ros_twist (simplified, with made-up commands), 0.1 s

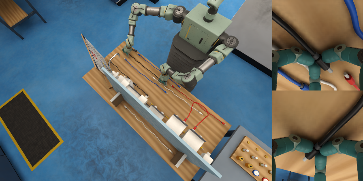R 388 -545 1, 6 -29 -95, 100 -1 7, 9, tips 0 -16 131, 9 7 129, -6 9 129. L 378 1 -1, 7 21 -98, -100 1 -7, 9, tips 0 15 130, 9 -8 129, -6 -9 129. Base. Camera 910 212 1301, -20 -26 -94, -70 71 -5

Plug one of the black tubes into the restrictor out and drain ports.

right_twist: {linear: {x: 0.000, y: -0.002, z: 0.006}, angular: {x: 0.00, y: 0.00, z: 0.00}}
right_gripper: {position: 0.000}
right_thumb: {thumb_x: 0.000, thumb_y: 0.000, thumb_z: 0.000}
right_index: {index_x: 0.012, index_y: 0.005, index_z: 0.014}
right_middle: {middle_x: -0.016, middle_y: 0.006, middle_z: 0.014}
left_twist: {linear: {x: 0.000, y: 0.000, z: 0.000}, angular: {x: 0.00, y: 0.00, z: 0.00}}
left_gripper: {position: 0.000}
left_thumb: {thumb_x: 0.000, thumb_y: 0.000, thumb_z: 0.000}
left_index: {index_x: 0.007, index_y: -0.007, index_z: 0.010}
left_middle: {middle_x: -0.008, middle_y: -0.007, middle_z: 0.012}
cmd_vel: {linear: {x: 0.000, y: 0.000}, angular: {z: 0.00}}
